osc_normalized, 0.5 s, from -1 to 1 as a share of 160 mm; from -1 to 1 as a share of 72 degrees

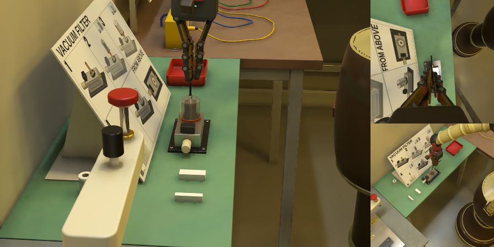R 479 289 133, 3 -1 -100, -98 -17 -3, 3. Camera 76 1458 616, 31 -84 -44, -94 -33 -1

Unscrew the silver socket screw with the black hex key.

[0.069, 0.031, 0.000, 0.002, -0.003, 0.284, 1.00]
